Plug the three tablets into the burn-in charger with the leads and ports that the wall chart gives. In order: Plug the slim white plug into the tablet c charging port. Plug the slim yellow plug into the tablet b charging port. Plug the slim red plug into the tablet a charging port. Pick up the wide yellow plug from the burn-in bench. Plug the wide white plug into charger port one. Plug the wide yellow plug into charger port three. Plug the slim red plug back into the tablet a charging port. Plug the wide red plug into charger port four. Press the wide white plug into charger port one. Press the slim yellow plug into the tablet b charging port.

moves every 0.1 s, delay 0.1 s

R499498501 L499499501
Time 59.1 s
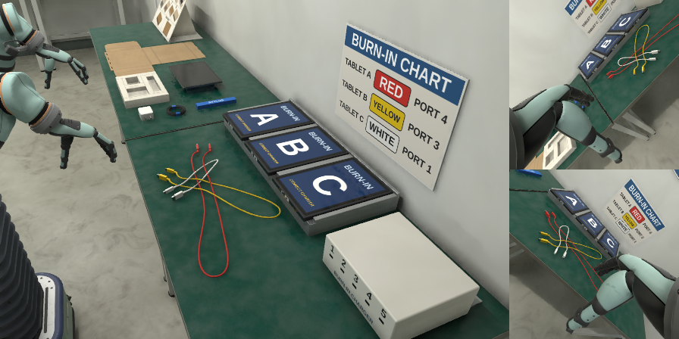C535 R410623435500600500593500536080t513490603i518589604m503589605e347622384 L370615523500600500406500465081t513510603i518411604m503411605e303630525

R499501501e502499496 L499501500
R499507500e504498487 L499507500e502507512
R499514500e507500481 L499514501e504515518
R499520501e508504480 L499521502e504520518
R499525501e507506481 L499526501e502524513
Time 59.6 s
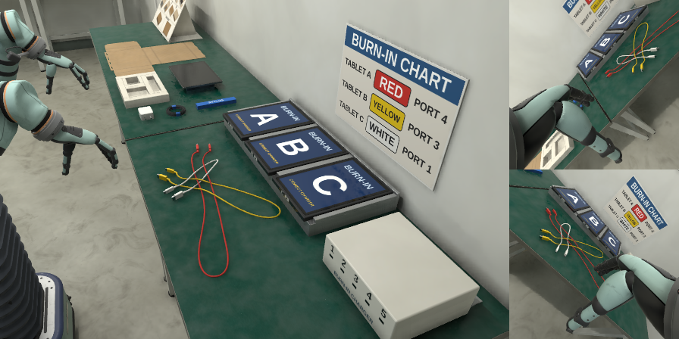C535 R410629435500600500594500535080t513490603i518589604m503589605e348621379 L370621523500600501406500465081t513510603i518411604m503411605e303633530

R499523501e507507484 L499524501e502525498
R498521500500500501500e507507487 L499521500499500500500e502526485
R498518500e507507489 L498519500e503525482
R499518500e507507489 L498519500e503524484
R499517500e508506489 L499518501e504523483
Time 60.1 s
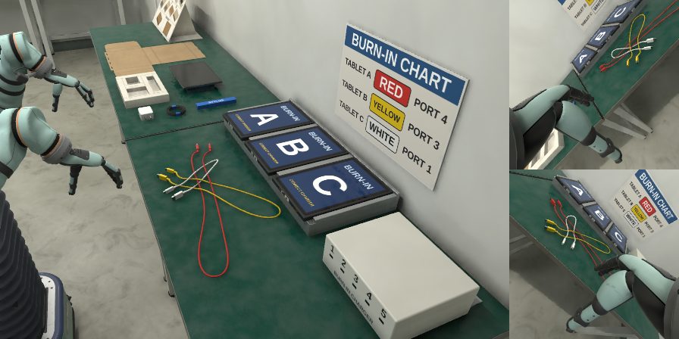C535 R410642435499600500594501535080t513490603i518589604m503589605e351625370 L370634523500600500406500465081t513510603i518411604m503411605e304648528

R499518501e508505489 L499520501500500501500e504523486
R499517501e508503489 L500524501500500502500e503524493
R499515500500500499500e509500489 L501527501500500502500e502524497
R498511500e510495488 L500523501499500502500e505523493
Re509488490 L499512501e506515490
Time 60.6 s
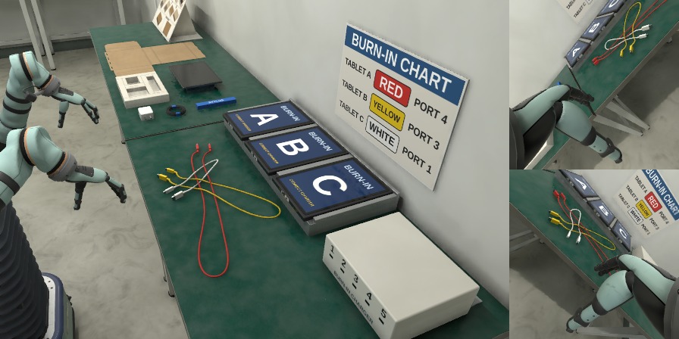C535 R410653435499600500594501535080t513490603i518589604m503589605e356627363 L370648523497600499406497465081t513510603i518411604m503411605e305661522

Re505488494
hold
hold
hold
hold
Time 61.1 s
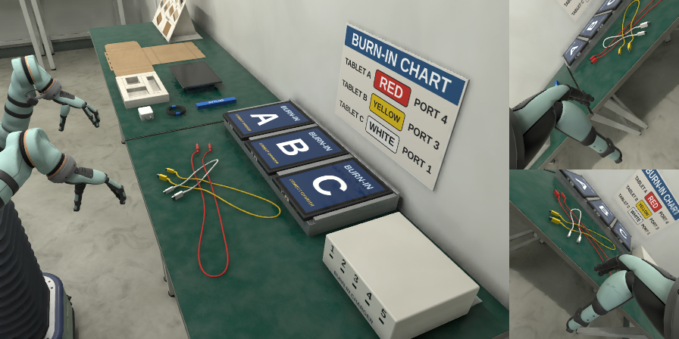C535 R410653435500600500594500535080t513490603i518589604m503589605e358623360 L370650523497600499406496465081t513510603i518411604m503411605e306665519

B501499500
B504494500
B508488500
B512482500
B517475500
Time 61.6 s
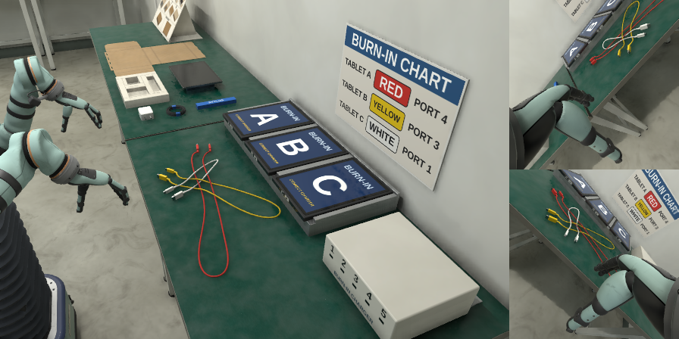C535 R413653433500600500594500535080t513490603i518589604m503589605e361623359 L373650521497600498406496465081t513510603i518411604m503411605e309665517

B521469500
B524464500
L500499499 B527459500
B530455500
B532451500
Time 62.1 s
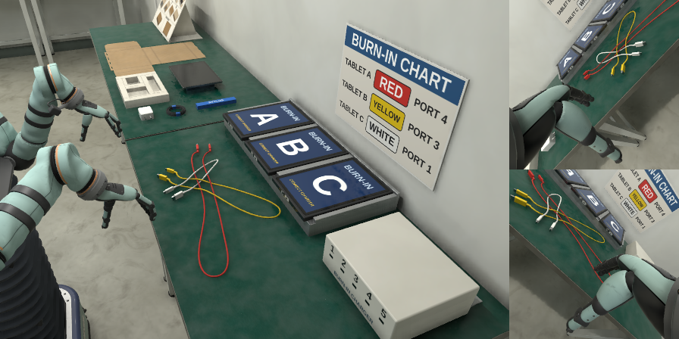C535 R435653417500600500594501535080t513490603i518589604m503589605e383623342 L396650505496600498406496465081t513510603i518411604m503411605e331665501

B534448500
B537445500
L499499500 B538443500
B539442501
B539442501
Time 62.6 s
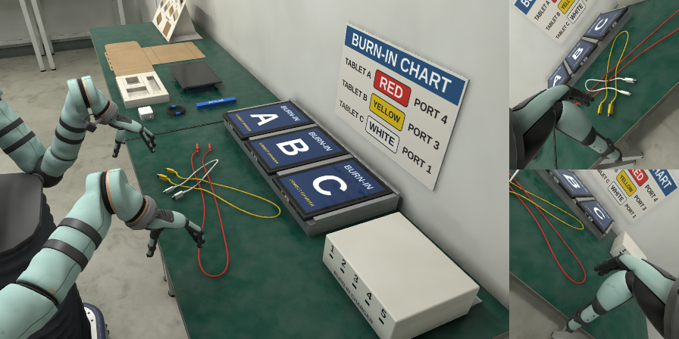C535 R462653397499600500594501535080t513490603i518589604m503589605e407623325 L422650486496600499406496465081t513510603i518411604m503411605e355665484

B538442500
B538443500
B537445500
B535447500
B533450500
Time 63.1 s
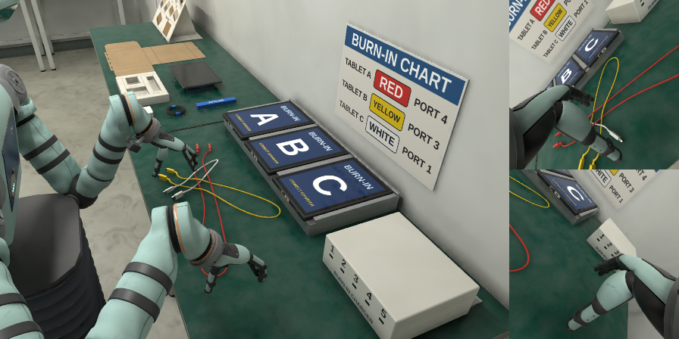C535 R493653375499600500593501536080t513490603i518589604m503589605e438623303 L453650463496600499406496465081t513510603i518411604m503411605e386665462

B531454500
B528458500
B525463500
B521468500
B517473500
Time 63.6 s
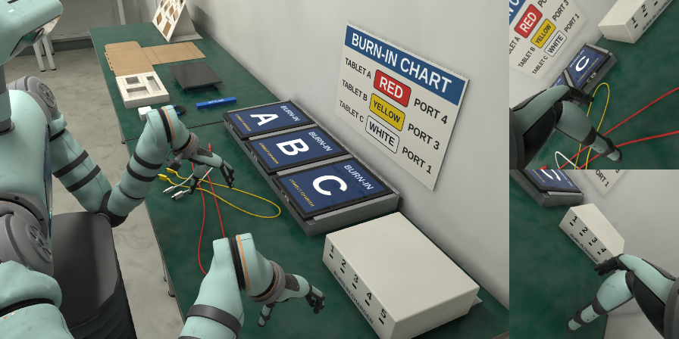C535 R516653359499600500593501536080t513490603i518589604m503589605e462623286 L476650447496600499406496465081t513510603i518411604m503411605e410665444

B513480500
B509486500
B505492500
hold
hold
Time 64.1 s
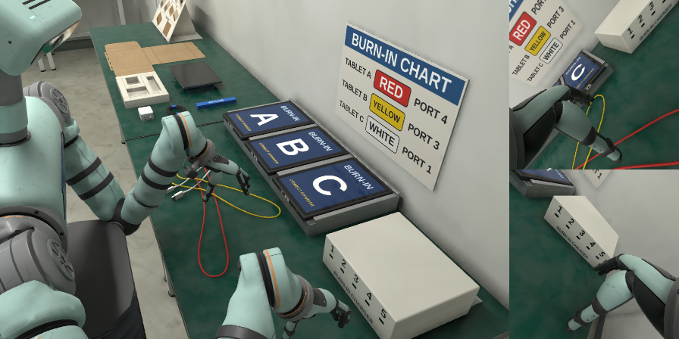C535 R524653353499600500593501536080t513490603i518589604m503589605e472623279 L484650441496600499406496465081t513510603i518411604m503411605e419665437

hold
L499502502500502501500
L498509506499506502500
L495519513498512504500
L490527522498518505500
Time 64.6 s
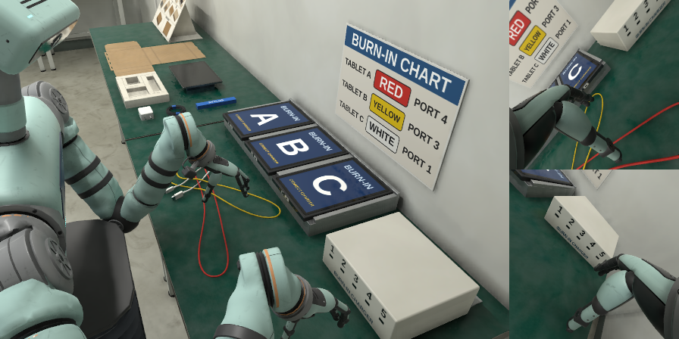C535 R524653353499600500593501536080t513490603i518589604m503589605e472623279 L483654443494600498404493472081t513510603i518411604m503411605e419666440

L483531530496524505500
L474531537494528505500e462506554
L465526541494529504500e455500558
L458517544493529503500e448491563
L453506544492529501500e445481562
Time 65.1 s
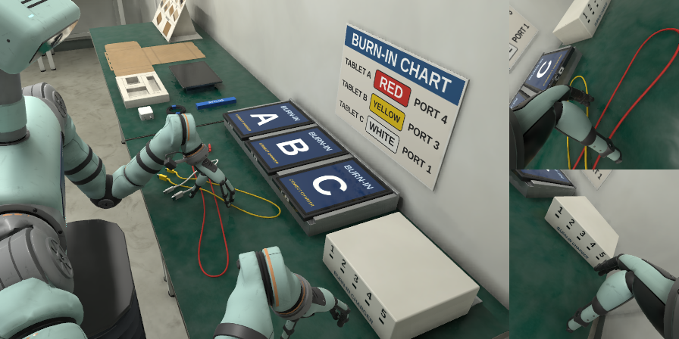C535 R524653353499600500593501536080t513490603i518589604m503589605e472623279 L470670461483598496403484521081t513510603i518411604m503411605e401669467

L451495541492527498500e446472557
L455485534492524497500e451466550
L462477526492521496500e460463542
L471475518493517495500e468464532
L479478511495512496500e477470523
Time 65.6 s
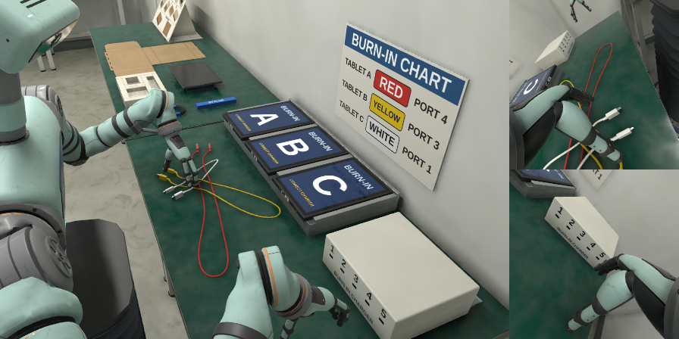C535 R524653353499600500593501536080t513490603i518589604m503589605e472623278 L447664479486599490423495563081t513510603i518411604m503411605e373654496

L487483506497508498500
L494491503498504499500
hold
hold
hold
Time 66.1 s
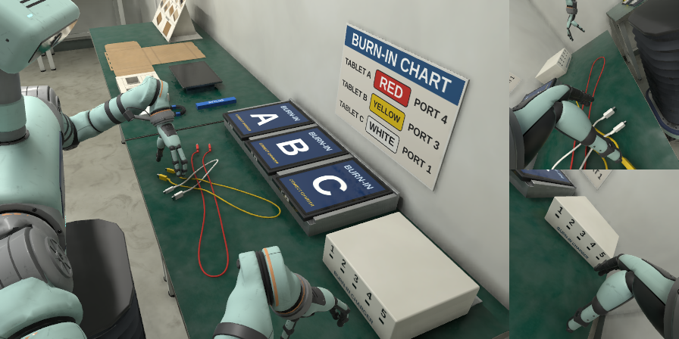C535 R524653353499600500593501536080t513490603i518589604m503589605e472623279 L443658481488598487429501571081t513510603i518411604m503411605e366646503

hold
L498498499
L498497499
hold
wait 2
L499503499t500495501i500505501m500506500
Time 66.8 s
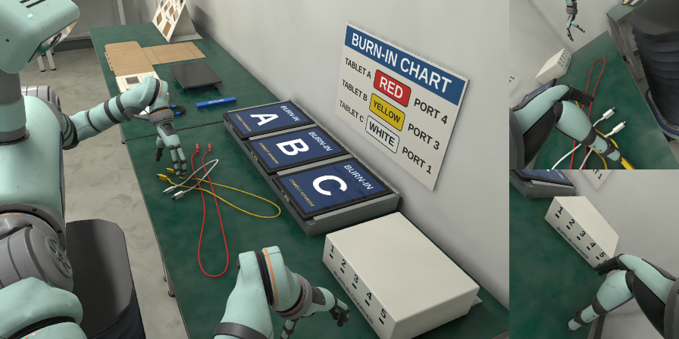C535 R524653353499600500593501536080t513490603i518589604m503589605e472623279 L442658481488598487429501571081t513510603i518411604m503411605e366645503

L499507498t500489501i500511501m500511500
L499509497t500489501i500512501m500512500
L499511497t500488500i500511500m500512500
L499513497t500489500i500511500m500512500
L499514497t500488500i500511500m500512500
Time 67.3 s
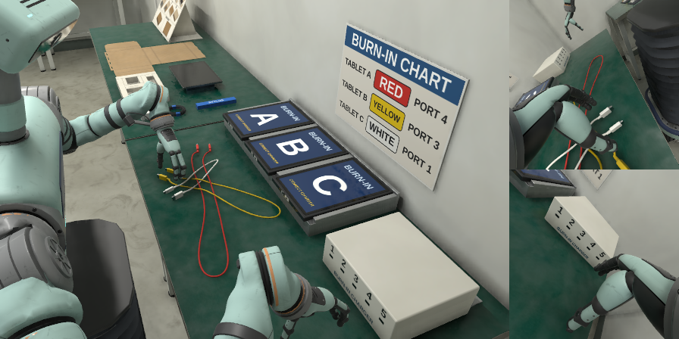C535 R524653353499600500593501536080t513490603i518589604m503589605e472623279 L442662480488598487429501571062t513498605i518424606m503423605e365648500

L499513498t500488500i500511500m500512500
L499513498t500489500i500511500m500512500
L498511498t500491500i500506500m500505500
L498507498t500497500i500505500m500504500
L499503499i500502500m500501500
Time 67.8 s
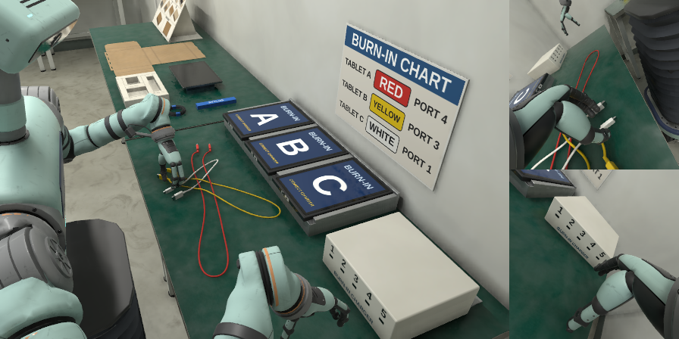C535 R524653353499600500593501536080t513490603i518589604m503589605e472623279 L442670479488598487429501571029t513482605i518440606m504440605e364653495

Lt500495499i500506499m500504499
Lt500498500i500501500m500501500
hold
L499499499i500498500
L499503499
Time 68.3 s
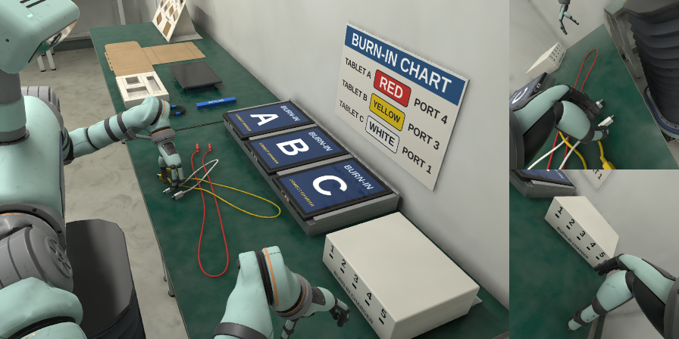C535 R524653353499600500593501536080t513490603i518589604m503589605e472623279 L442672479488598487429501571024t513479605i518443605m504442605e364653495

L499506500
L499507500500501500500
L499507499
L499504499
hold
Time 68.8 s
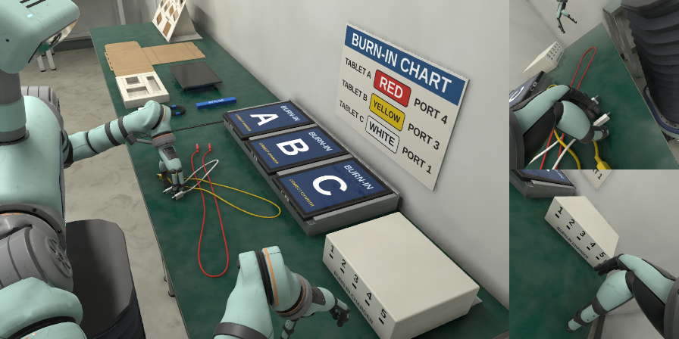C535 R524653353499600500593501536080t513490603i518589604m503589605e472623279 L442675479488598487430501571024t513479605i518443605m504443605e364655493

hold
hold
Lt500494500i500505500m500504501
hold
Lt500494500
Lt500495500i500505500m500505500
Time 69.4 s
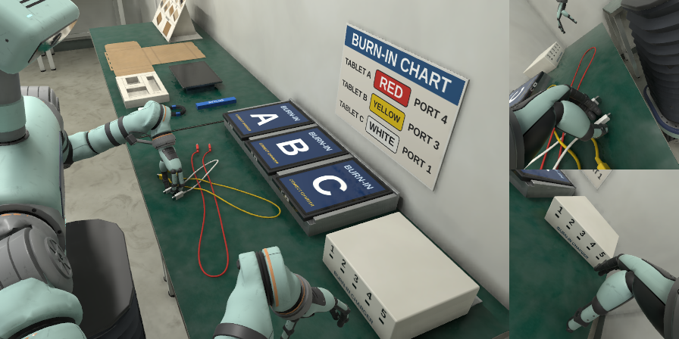C535 R524653353499600500593501536080t513490603i518589604m503589605e472623279 L442675478488598487430501571016t513475605i518447605m504445605e364655493

Lt500495500i500505500m500505500
Lt500495500i500505500m500505500
Lt500494500i500505500m500505500
L498501500501500500500t500494500i500505500m500505500
Lt500499499i500500499m500505500
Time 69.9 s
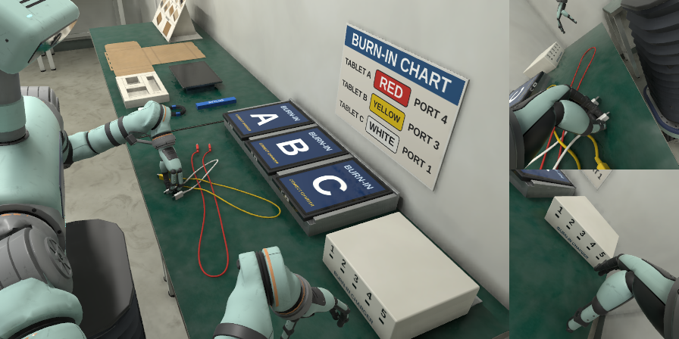C535 R524653353499600500593501536080t513490603i518589604m503589605e472623279 L442675478488598487430501571005t513469605i518452606m504451605e364655493

Lt500492497i500505498m500501499
Lt502479491i499513494m500505497
Lt504468483i498521490m500508495
L499500501t505466480i498523488m500510495
Lt505467481
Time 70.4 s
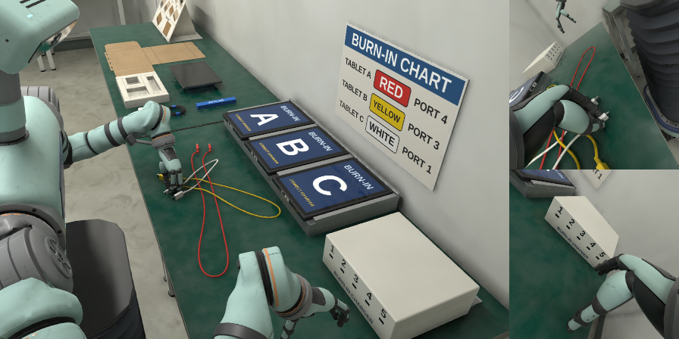C535 R524653353499600500593501536080t513490603i518589604m503589605e472623279 L442675478488599488430501571001t513466604i518453605m503453604e364655492

Lm501510495
hold
hold
L499494500
L500488500499499501500e504496506
L501485500497496504500
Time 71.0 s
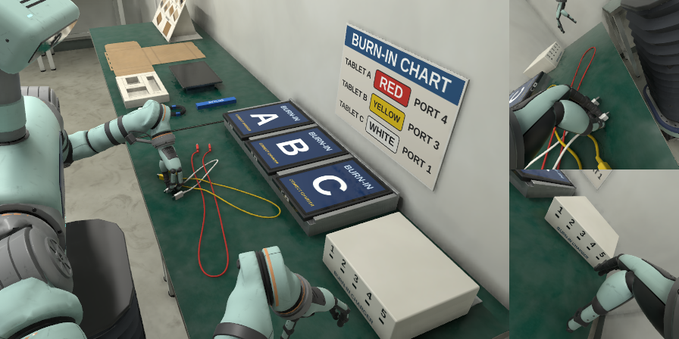C535 R524653353499600500593501536080t513490603i518589604m503589605e472623279 L442673479488598487429500571001t512466604i518454605m503453604e364654494

L502486499495492506500
L503486499494490507500
L504486500494490508500
L505486499494490508500
L505487498494490508500
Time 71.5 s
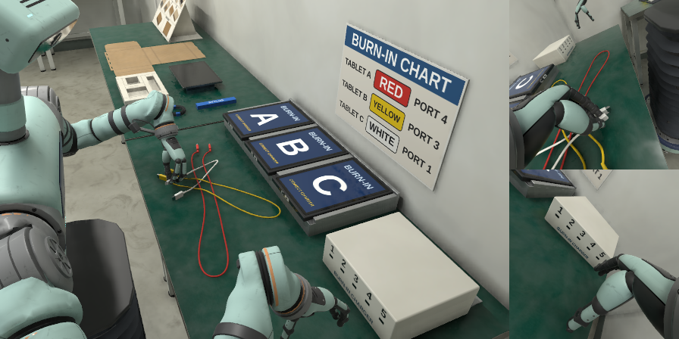C535 R524653353499600500593501536080t513490603i518589604m503589605e472623279 L444667478478595476420496559001t512466604i518454605m503453604e366649500

L505488498494490509500
L505488498494489509500e508492509
L506488497493488509500
L507489496493489509500
L508490495493489509500
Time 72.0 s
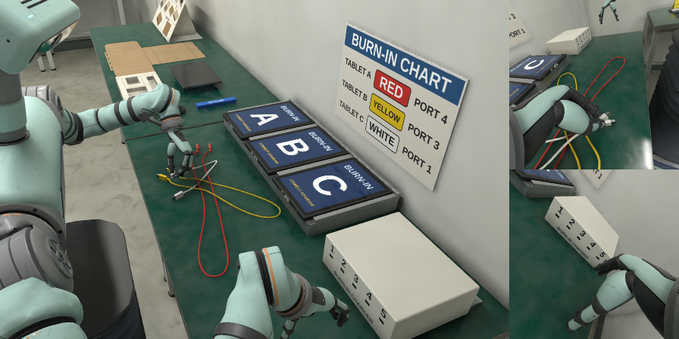C535 R524653353499600500593501536080t513490603i518589604m503589605e472623279 L447660477469586459410487542001t512466604i518454605m503453604e370643506

L509491495493488509500
L509492495493488509500
L510493495493488510500
L511493495493487510500e510497503
L511494495493487510500
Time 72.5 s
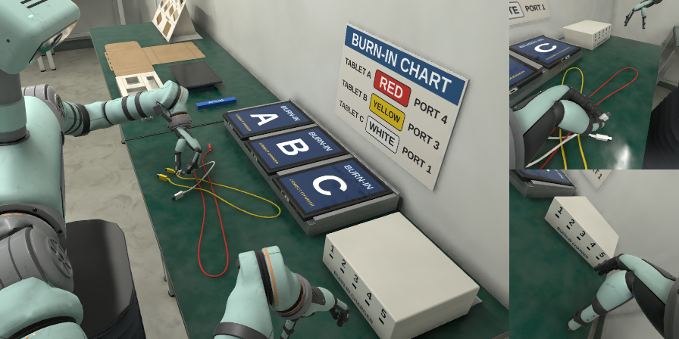C535 R524653353499600500593501536080t513490603i518589604m503589605e472623279 L453656474465573441406474524001t512466604i518454605m503453604e374639510

L511494494493487510500
L512495493492487510500
L512496493492487509500
L512496492493487510500
L513496492493487510500
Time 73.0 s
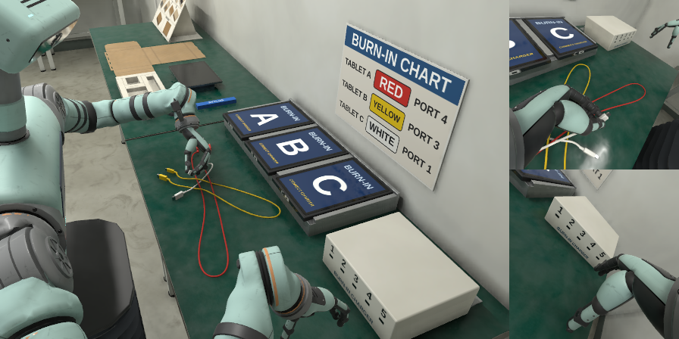C535 R524653353499600500593501536080t513490603i518589604m503589605e472623279 L460654470469556423410457506001t512466604i518454605m503453604e379637511

L513498492493487510500e510503499
L513499492492487510500
L513500492492487510500
L513501491493487510500
L514501491493487510500
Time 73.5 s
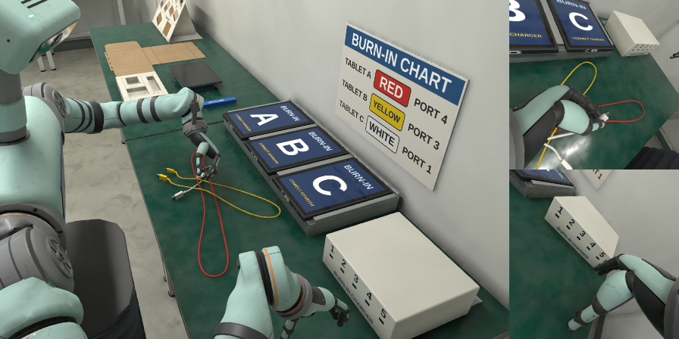C535 R524653353499600500593501536080t513490603i518589604m503589605e472623279 L468654466480538410421439492001t512466604i518454605m503453604e384637511

L514502491493487510500
L514503492493487510500
L514503492493487510500
L513503492493487510500
L513504492493488510500e509507495
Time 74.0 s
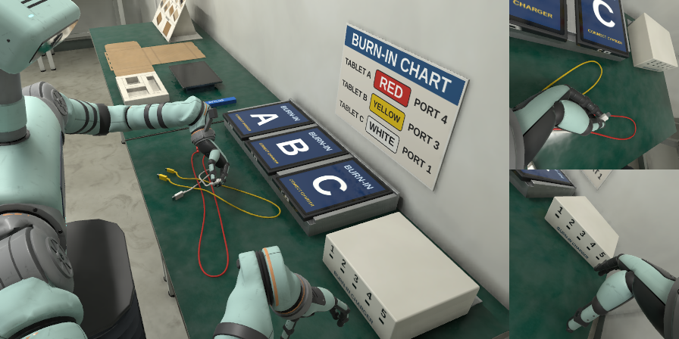C535 R524653353499600500593501536080t513490603i518589604m503589605e472623279 L477656461497523403438423484001t512466604i518454605m503452604e389638510

L513504492493488510500
L512504492493488510500
L512504492493488509500
L511504493493488509500
L510505494494488509500
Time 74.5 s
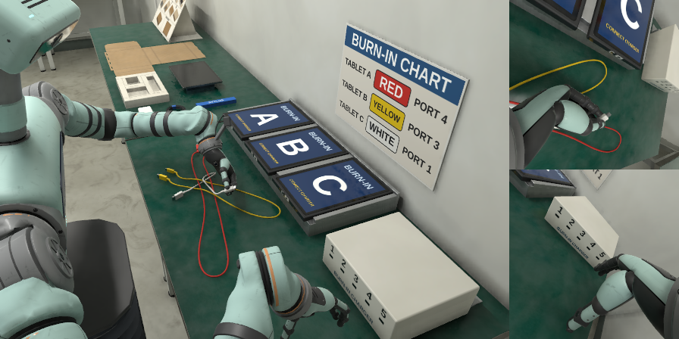C535 R524653353499600500593501536080t513490603i518589604m503589605e472623278 L485659456518509402460410484001t512466604i518454605m503452604e394642508

L510505494494488509500
L510505494494489509500
L510505495494489509500
L509505495494489509500
L508505495494490508500
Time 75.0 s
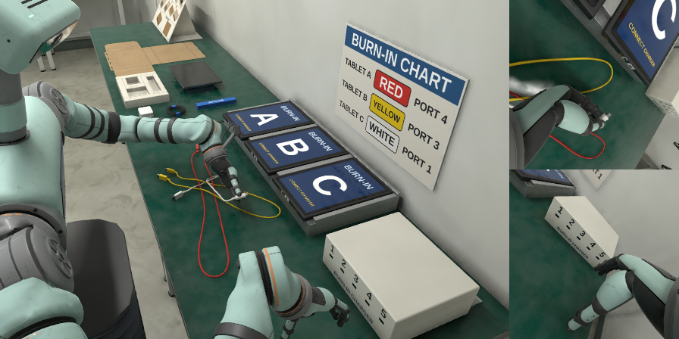C535 R524653353499600500593501536080t513490603i518589604m503589605e472623278 L491662453536503407478403488001t512466604i518454605m503452604e397643506

L508505496494490508500e506506494
L508505496495490508500
L507505496495490508500
L506505497495491507500
L505505497495492506500
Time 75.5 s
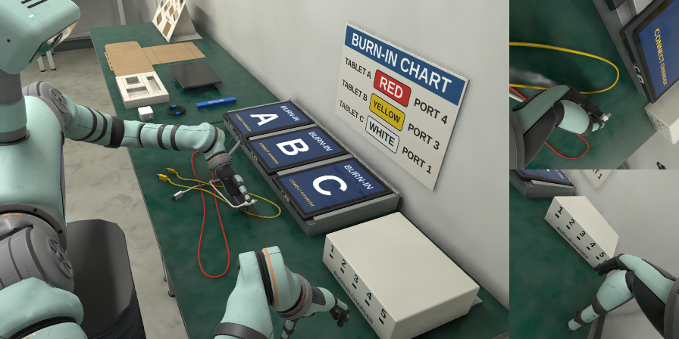C535 R524653353499600500593501536080t513490603i518589604m503589605e472623278 L496666451552501415495400496001t512466604i518454605m503452604e399645504

L503503498497495504500
hold
hold
hold
L504498502501499500500
L510499503501499501500
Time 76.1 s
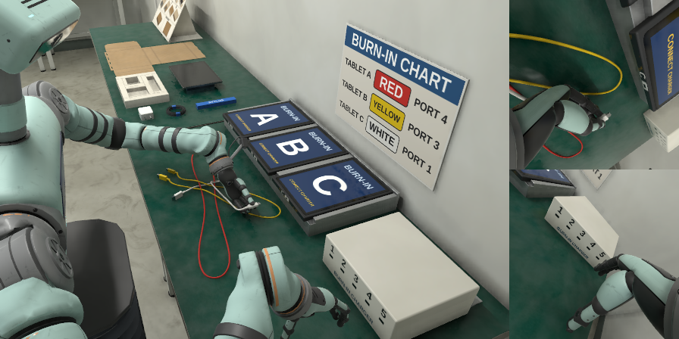C535 R524653353499600500593501536080t513490603i518589604m503589605e472623278 L498668451557500418500400500001t512466604i518454605m503452604e401645503

L514500504501499502500t507467482i498523488m501511495
L516500505
L517499506502499501500
L517499507502499502500
L516499507502499502500
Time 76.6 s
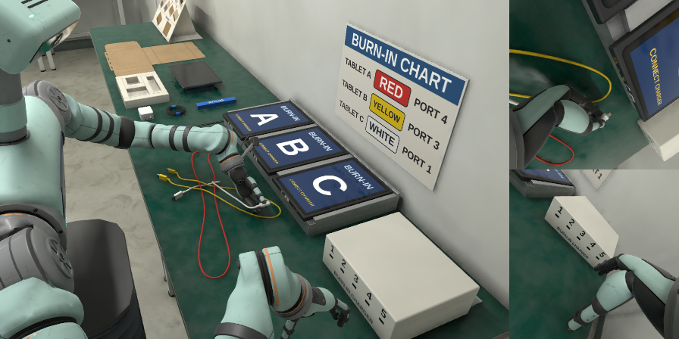C535 R524653353499600500593501536080t513490603i518589604m503589605e472623279 L506668453558504419503400497001t513466605i518453606m504452605e408644502

L515498506502499502500
L512498505
L508498504501499501500
L504498502
hold
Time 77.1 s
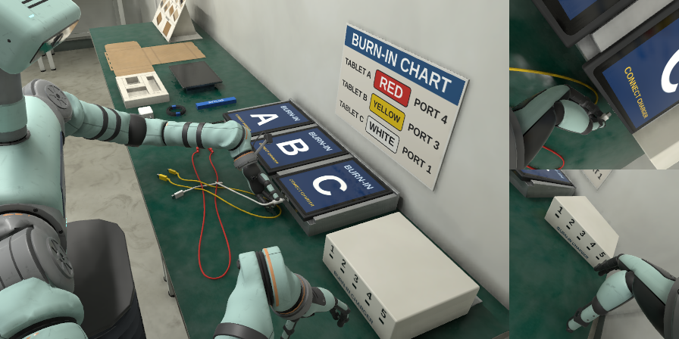C535 R524653353499600500593501536080t513490603i518589604m503589605e472623278 L513669456559508419506400495001t513466605i518453606m504452605e415641501

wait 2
L499498500
L500498500
L501498501
L501498501
L501498501
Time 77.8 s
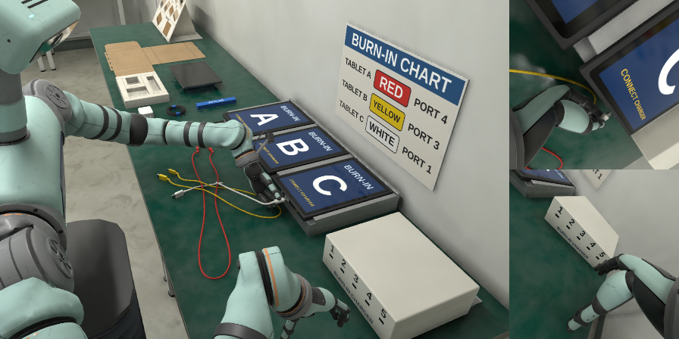C535 R524653353499600500593501536080t513490603i518589604m503589605e472623278 L514668457559508420506400495001t513466605i518453606m504452605e416641500

L501499501
L501499501
L502498501
L503498501
L503499501
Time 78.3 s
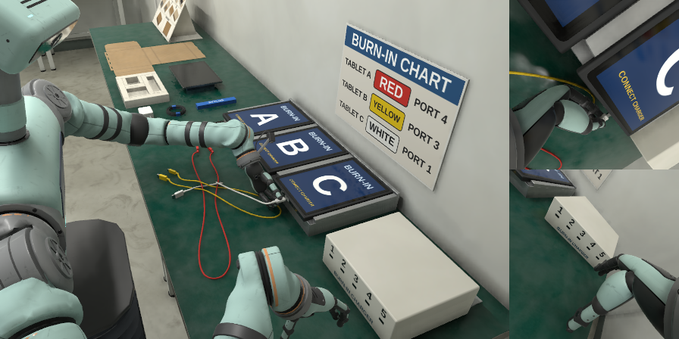C535 R524653353499600500593501536080t513490603i518589604m503589605e472623279 L515668457559508420506400495001t513466605i518453606m504452605e417641500

hold
hold
L502498501
L503498502
L504498502
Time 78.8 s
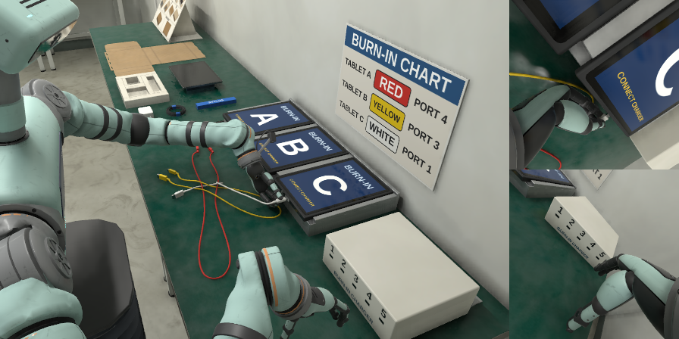C535 R523653353499600500593501536080t513490603i518589604m503589605e472623279 L515668458559508420506400495001t512466605i518453606m504452605e418641500

L505498502
hold
L504497501
hold
Lt508468481i498524486
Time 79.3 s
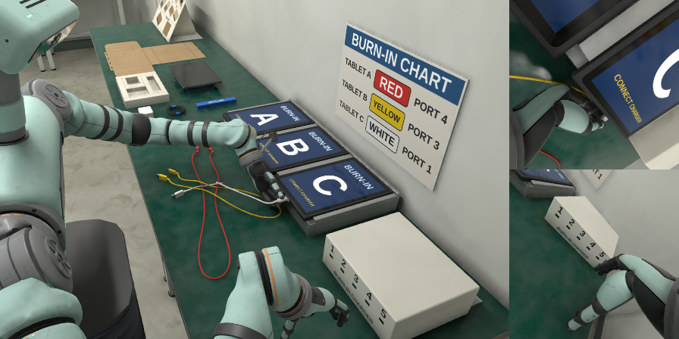C535 R524653353499600500593501536080t513490603i518589604m503589605e472623279 L516668458559508419506400495001t512466605i518454606m504452605e419640499

hold
hold
L503498501
hold
L504498502
hold
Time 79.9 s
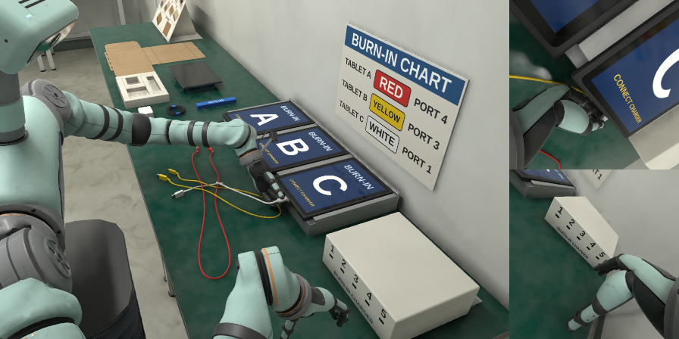C535 R523653353500600500593501536080t513490603i518589604m503589605e472623279 L516668458559508419506400495000t512466604i518454605m504452605e419640499

hold
L502497501
L500497500
L499498500
L498498500
L498498499
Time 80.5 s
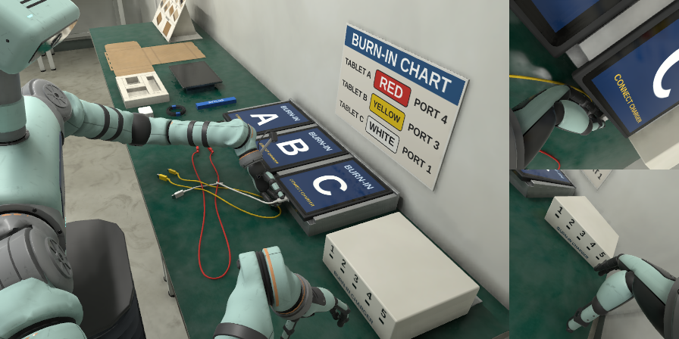C535 R524653353499600500593501536080t513490603i518589604m503589605e472623279 L516668458559508420506400495001t513466604i518454605m504452605e418641500

L497498499
L497498499
hold
hold
Lt503482493i499513495m500506498
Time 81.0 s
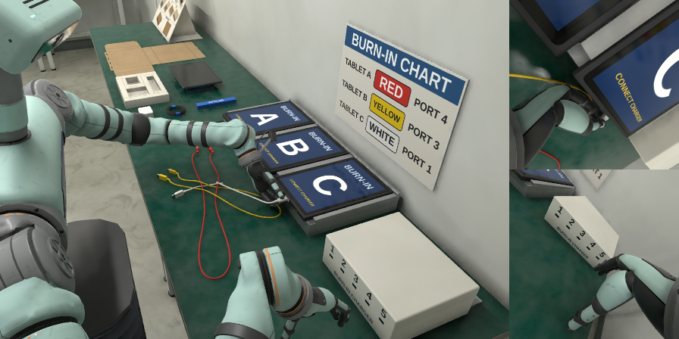C535 R524653353499600500593501536080t513490603i518589604m503589605e472623278 L516668458559508420506400495001t514466605i518454605m504453605e418641500

Lt499500500i500501500m500501500
Lt500501500i500499500m500499500
Lt500501500i499499500m500498500
Lt500501499i499498499m500498499
Lt500502499i500498499m500497499
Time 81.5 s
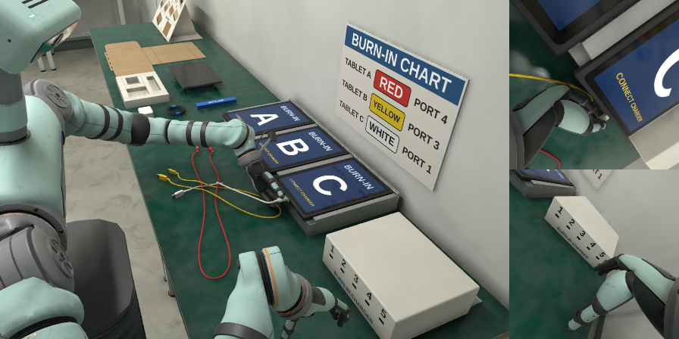C535 R524653353499600500593501536080t513490603i518589604m503589605e472623278 L516668458559508420506400495005t514469605i518451606m504451605e417641500

Lt499510499i500492499m500492500
Lt499508500i500493500
Li500495500m500496501
Lm499500500
hold
Li500501500
L497498502
